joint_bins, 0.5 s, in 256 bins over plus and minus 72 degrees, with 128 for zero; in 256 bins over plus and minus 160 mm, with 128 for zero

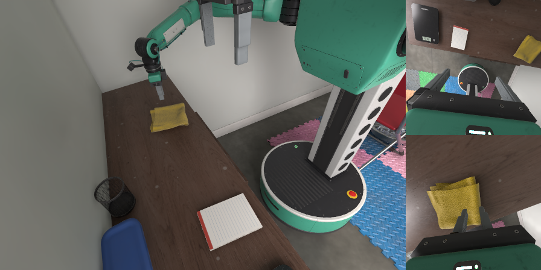R joints 98 51 -106 85 -86 79 -132, 697 -373 898, 1 0 -100, -26 -97 0, 28. L joints 130 25 -104 86 123 -96 59, 613 95 1213, 1 2 -100, 0 -100 -2, 110. Torso joints 588. Camera 782 423 1342, -22 -70 -68, -91 40 -12

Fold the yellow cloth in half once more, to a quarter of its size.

124 130 129 130 129 123 129 149 128 128 128 128 128 128 128 255 128
